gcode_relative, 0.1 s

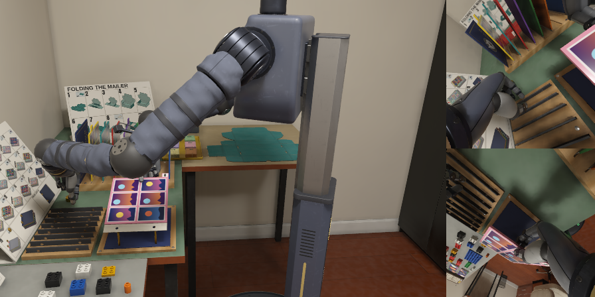R 402 138 123, -42 87 -24, 14 -19 -97, 0, tips 15 39 125, 24 55 125, 7 54 126, -10 42 56, -22 42 51. L 590 226 70, -1 0 -100, -43 90 0, 3, tips 15 -34 124, 16 -60 126, 6 -44 75, -10 -41 66, -22 -39 60. Base. Camera -174 1056 631, 30 -89 -35, -94 -33 2

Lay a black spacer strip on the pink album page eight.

T1 G91 G1 X0.1 Y0.0 Z-0.4 A-0.2 B-0.1 C0.0 S0.0
T2 G91 G1 X3.1 Y-4.1 Z-1.9 A0.0 B0.0 C0.0 S2.7
